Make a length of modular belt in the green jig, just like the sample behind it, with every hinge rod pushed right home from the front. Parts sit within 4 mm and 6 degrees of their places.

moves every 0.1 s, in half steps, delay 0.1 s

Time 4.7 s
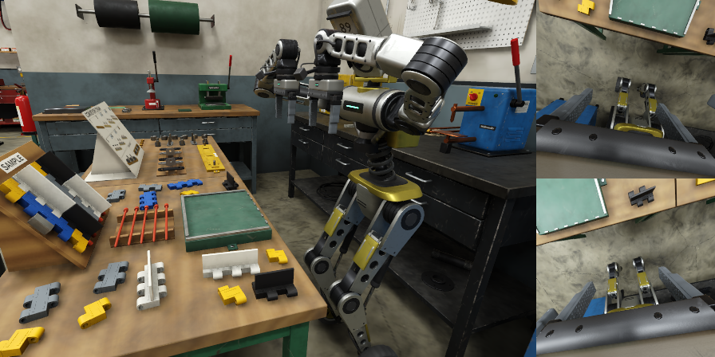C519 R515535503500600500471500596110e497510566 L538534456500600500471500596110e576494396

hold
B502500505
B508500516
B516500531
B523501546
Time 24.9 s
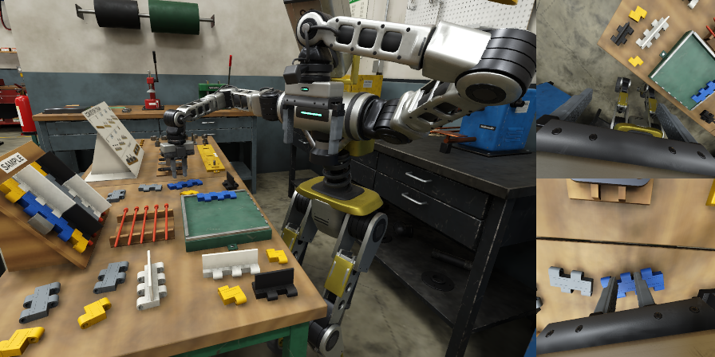C519 R418594515500600500582500557028e459523573 L522534401500600500433500574110e582494363

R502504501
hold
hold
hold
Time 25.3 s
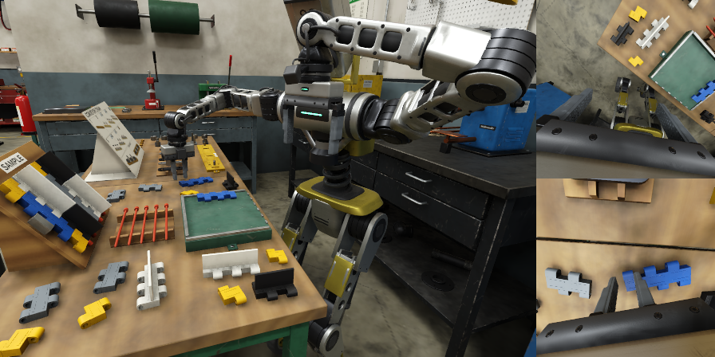C519 R418594515500600500582500557028e459523573 L522534401500600500433500574110e582494363

hold
hold
R508498506
R518496515500498500500
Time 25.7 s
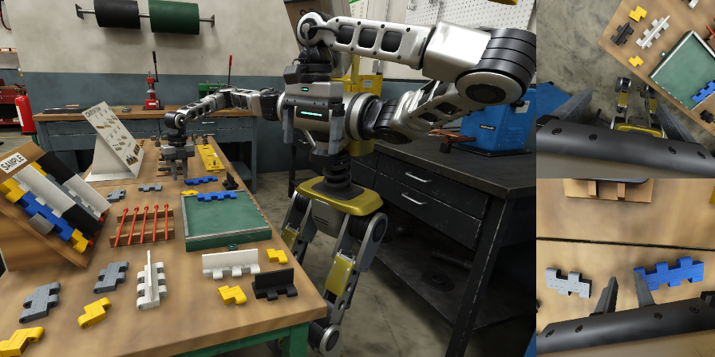C519 R419594516500600500582500557028e460523573 L522534401500600500433500574110e582494363

R528492526
R537492534e543494531
R539498535
R536504532
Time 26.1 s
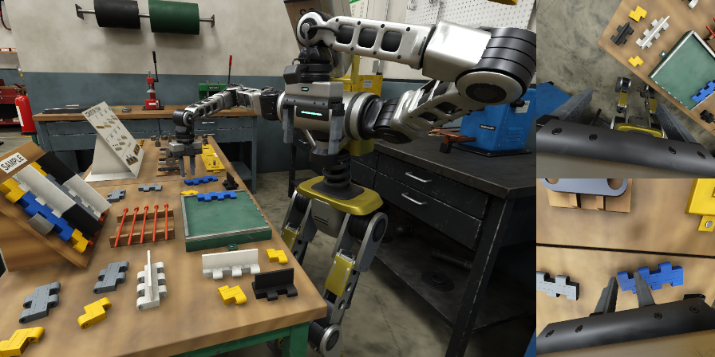C519 R426593523499600500582501557028e469521579 L522534401500600500433500574110e582494363

R530506525
R519506515
R509504509
hold
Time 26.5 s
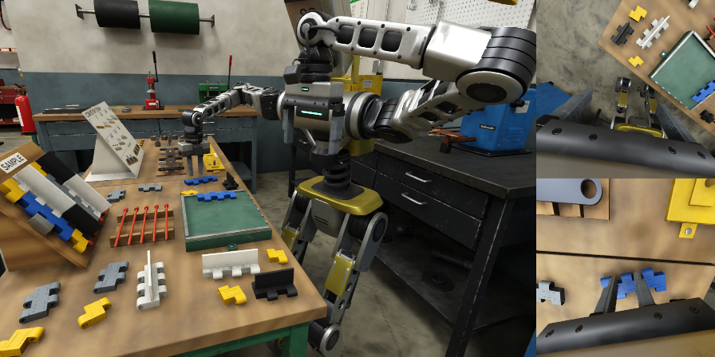C519 R431594527500600500582500558028e474519581 L522534401500600500433500574110e582494363

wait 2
R500502500
R500504500
R498506499
R497510497
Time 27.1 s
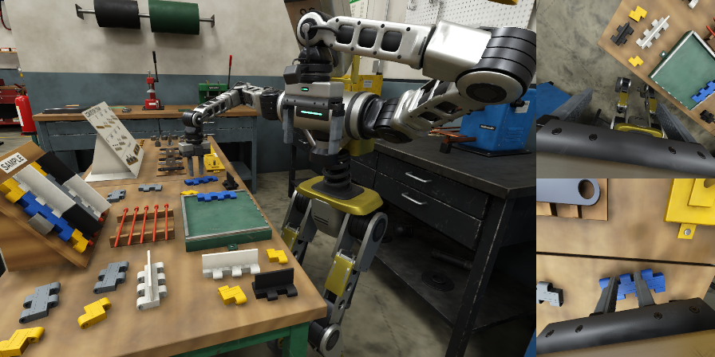C519 R431594527500600500582500558028e474519581 L522534401500600500433500574110e582494363

R497512497
R498512499
R498512499
R498512499
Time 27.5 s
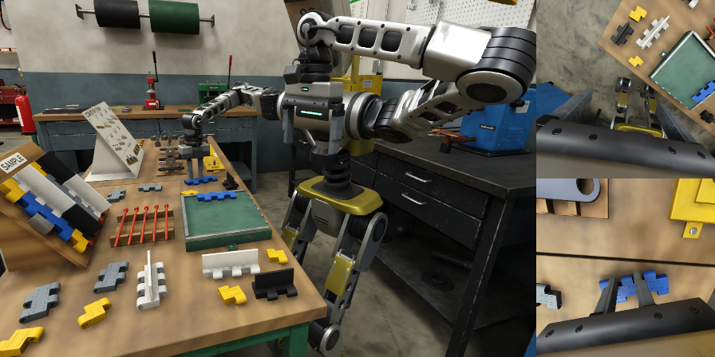C519 R431597526500600500582500558028e472520581 L522534401500600500433500574110e582494363

R500512500501498498500
R502510501
R502506501500500500500
hold
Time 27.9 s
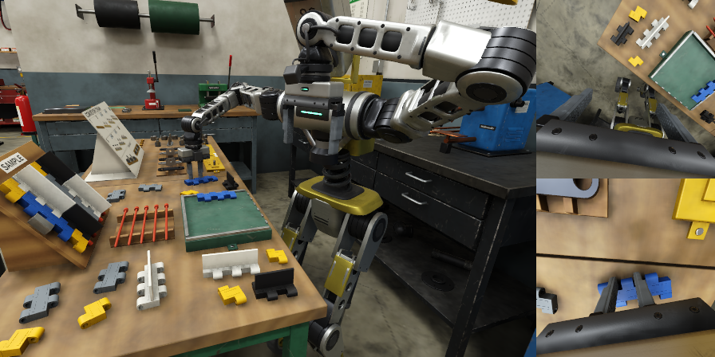C519 R431599526501600500581499558028e471520580 L522534401500600500433500574110e582494363

hold
R500500500500500500471
hold
hold
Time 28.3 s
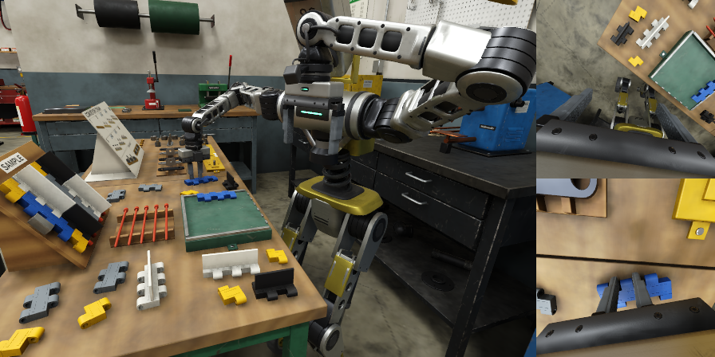C519 R431600526500600500581500558018e471520580 L522534401500600500433500574110e582494363

hold
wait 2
R498490499
R498476499e507506503
R500458500
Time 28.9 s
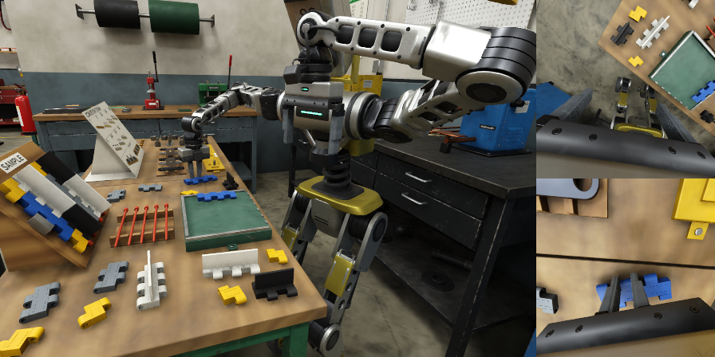C519 R430598526500600500581500558019e471520580 L522534401500600500433500574110e582494363

R500442500
R506432487500502500500
R513430471
R522454446500504500500
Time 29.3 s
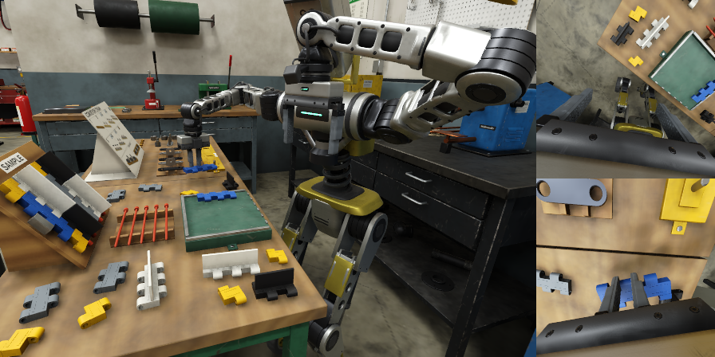C519 R432583523500600500582500557019e474520581 L522534401500600500433500574110e582494363

R530482424500508500500
R536496415501508498500
R536498415501508498500
R536498415498508499500
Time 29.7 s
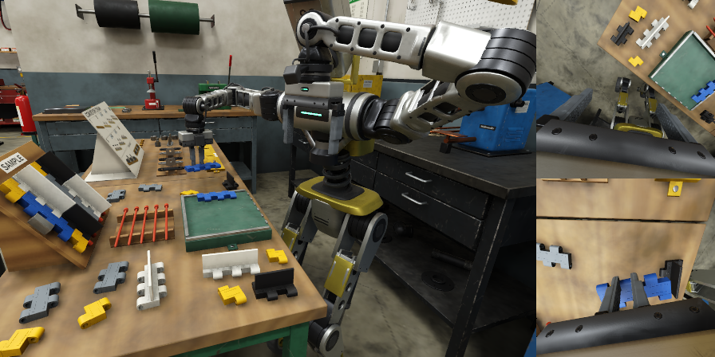C519 R438580508500600501585499553019e465521576 L522534401500600500433500574110e582494363

R533496416498506499500
R533498416500506500500
R534500415500508500500e431508420
R533500412498508499500
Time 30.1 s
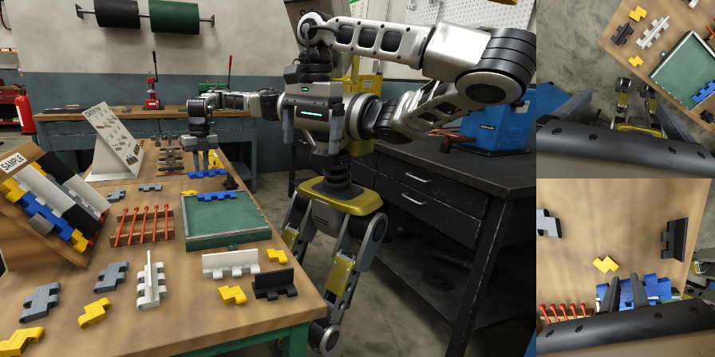C519 R447580487500600501588499548019e445525558 L522534401500600500433500574110e581494363

R534500410498508499500e443504404
R535502413500508500500
R534500415499508502500
R539500414498508499500
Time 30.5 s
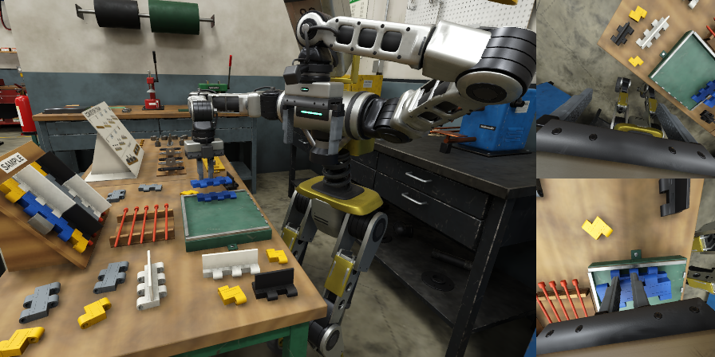C519 R454580467500600501591500542019e434526536 L522534401500600500433500574110e582494363

R541500415498506499500
R539498414498506499500
R536496411498508499500e496498397
R533498412500508500500
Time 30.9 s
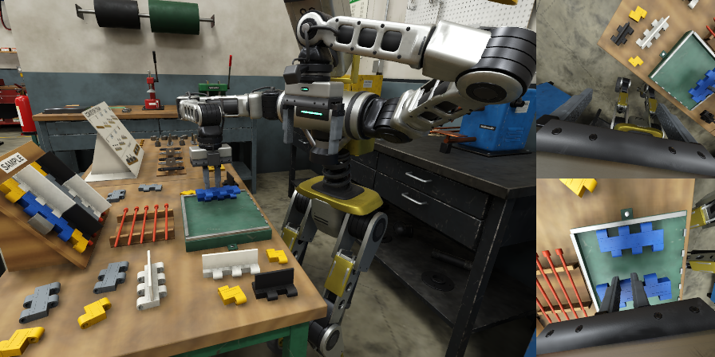C519 R463580447501600500593499537019e431527512 L522534401500600500433500574110e582493363

R532504416500508500500
R532508420498508499500
R530510424497506501500
R522526446
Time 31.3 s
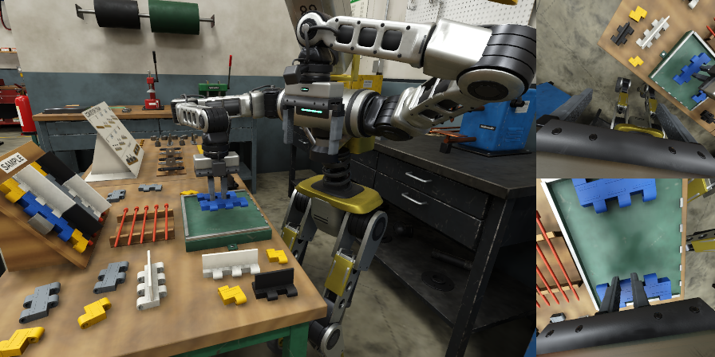C519 R469581431501600501595499532019e433528496 L522534401500600500433500574110e582493363

R511542470498502499500
R505540489
R501528498
R500514500
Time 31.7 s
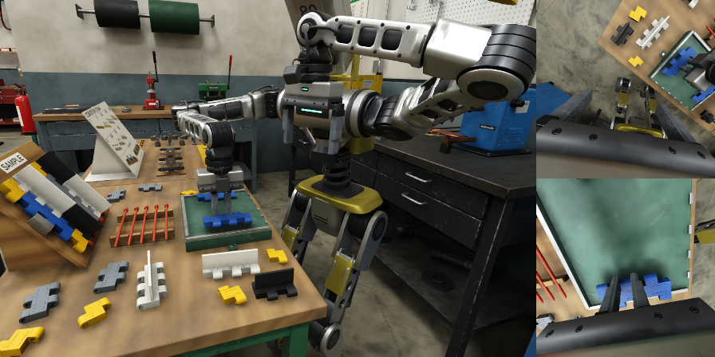C519 R472589425501600500595499531019e436533488 L522534401500600500433500574110e582493363

hold
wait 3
R503502499
R503504499
R501506498
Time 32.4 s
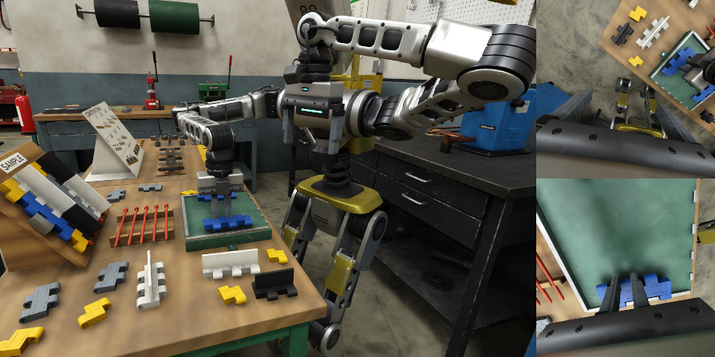C519 R472590425501600500595499531019e436533488 L522534401500600500433500574110e582493363

R501508498
R503508499
R502506501
R500504500502500501500
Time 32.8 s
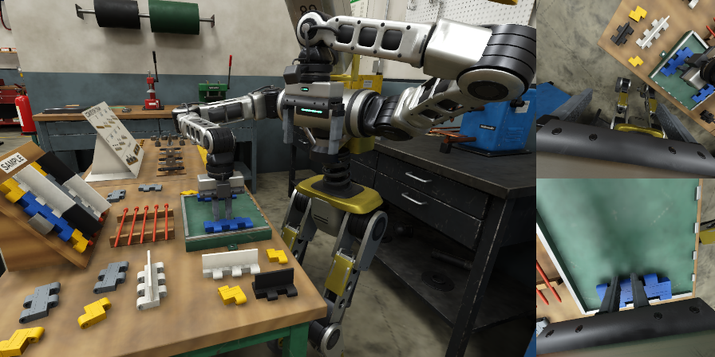C519 R472592425501600500595499531019e437534488 L522534401500600500433500574110e582493363

R500502500
hold
hold
R500500500500500500514
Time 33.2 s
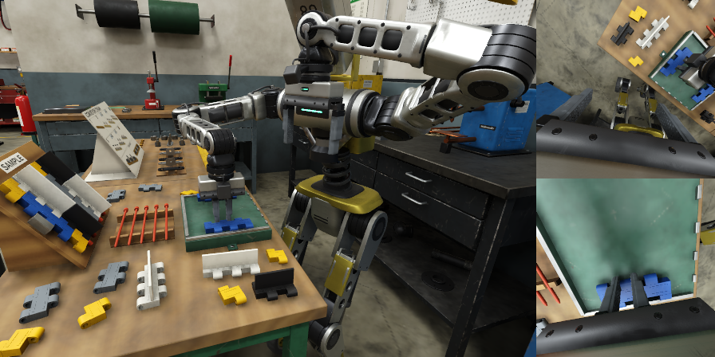C519 R472592425500600501595499531019e437534488 L522534401500600500433500574110e582493363

R500500500500500500510
hold
hold
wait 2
R500496500 L500504500500504500500
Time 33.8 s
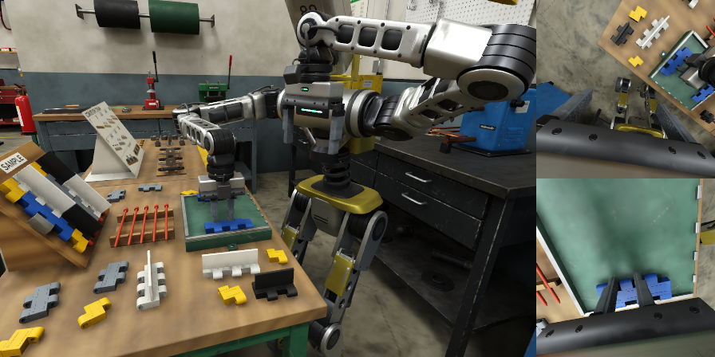C519 R472592425500600501595499531029e437534488 L522534401500600500433500574110e582493363

R500490500 L498506499500510500500
R503484499 L496510498500516500500
R503476499 L495514498500520500500
R500466500 L494520499500526500500
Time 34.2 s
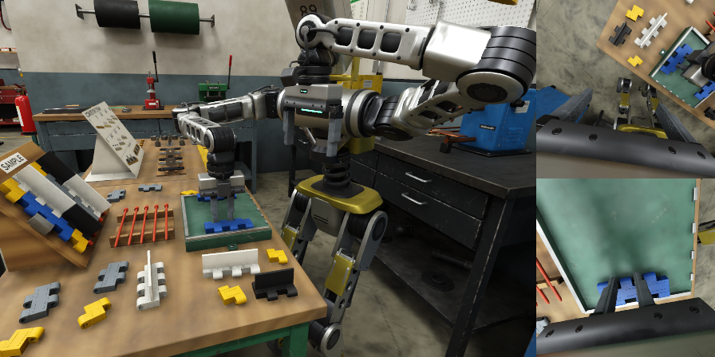C519 R472590425500600500595499531029e437533487 L522535401500600500438500579110e581494363

R498462504 L492522499500532500460
R496462509500498500500 L490522498500534500460
R492466514500494500500 L489524500500534500460
R487476523500492500500 L491526500500532500481
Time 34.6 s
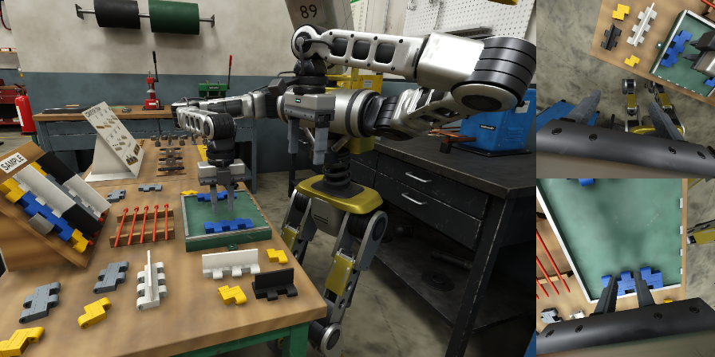C519 R472582426500600500595500531029e436529488 L520540401500600500458500591070e579497361

R482486529500492500500 L491526500500532500500
R482494531500490500500 L490524498499534502500
R482498531500488500500 L490522498500534500500
R480500530500488500500 L492522499500534500500e495508498
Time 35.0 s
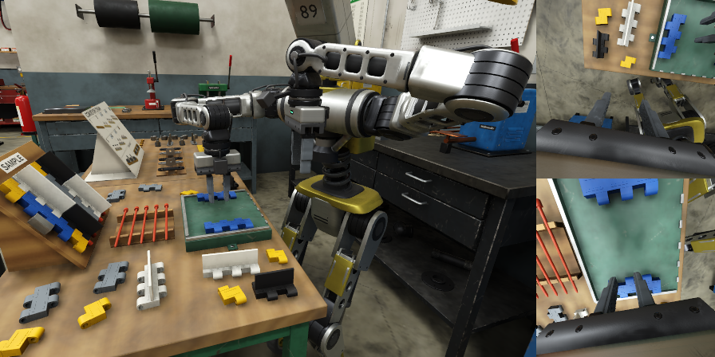C519 R468578432500600500592500539029e433528497 L518546400500600500486500599051e576502360

R479500532500490500500 L492524499500534500500
R478500534500490500500 L493524497500532500500
R478502534502488501500 L492526499500532500500
R478502534502488501500 L490526498500534500500
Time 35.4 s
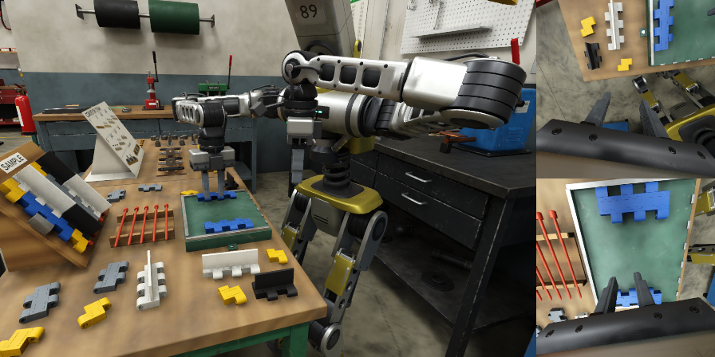C519 R463578440500600500589500547029e431527506 L516552400500600500511500599051e575505359

R478502534500490500522 L491526496500534500500
R481500533500490500500 L491526496500532500500
R483500532500488500500 L490526498499532502500
R482500531500488500500 L492528499499534502500
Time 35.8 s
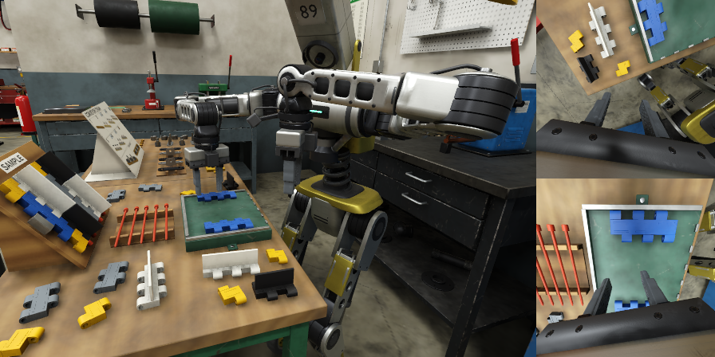C519 R459578447500600500584500554051e431527515 L514557399500600500537500593051e573509359

R481500533500490500500 L492526499500534500500
R481500533500490500500 L492526499500534500500
R481502533502488501500 L491524496500532500500
R480502535502488501500 L493524497500532500500e493506501
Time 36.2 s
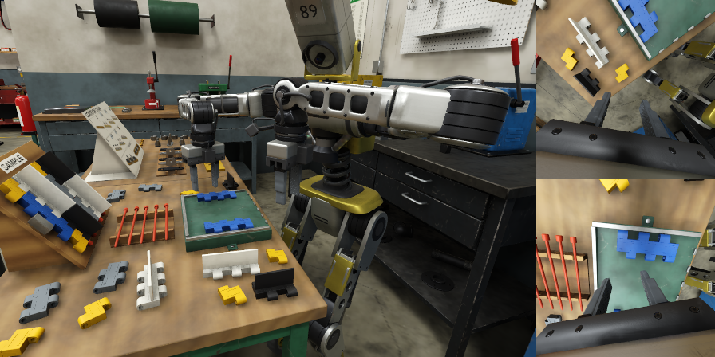C519 R455579454500600499580500560051e431527522 L512563399500600500557500582051e571512358

R478500534501490498500 L492522499500534500500
R479500532501490498500 L492522499500534500500
R479500532500490500500 L494524499500532500500
R481500533500490500500 L494524499500532500500
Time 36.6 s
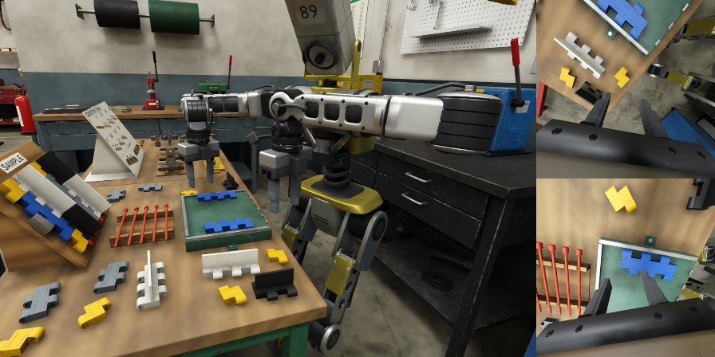C519 R450579461500600500574500567051e433527531 L510568398500600500576500564051e570514358

R481500533500488500500 L494524499500534500500
R479500532500488500500 L492526499500534500500
R479498532500490500500 L492528499499532502500
R479500532500490500500 L492538499499532502500
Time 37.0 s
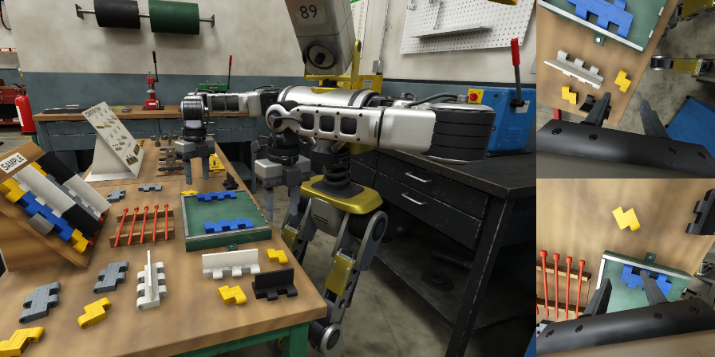C519 R446579468500600500568500573051e436526540 L509574398501600500590499543051e568517358

R481500533500488500500 L492550499500530500500
R479502532502488501500 L494558499500520500500
R480506530502490501500 L497556501e496518500
R479504532500490500500e516490532 L502542501500502500500
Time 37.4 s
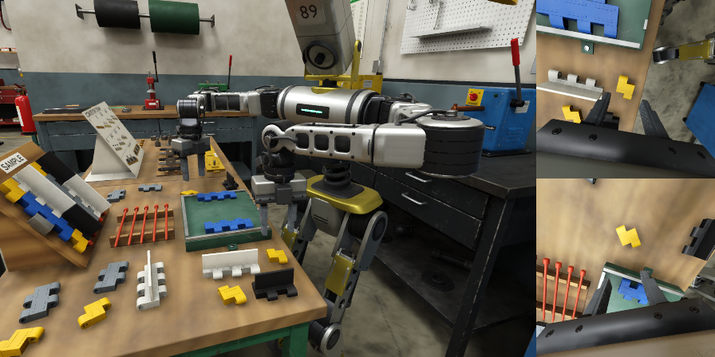C519 R441579476500600500561500579051e439525548 L507584398500600500597500523051e567523358

R479498532500488500500 L501528498
R479498532499490502500 L501522498
R482502531500490500500 L499520497
R485500528500490500500 L498514499
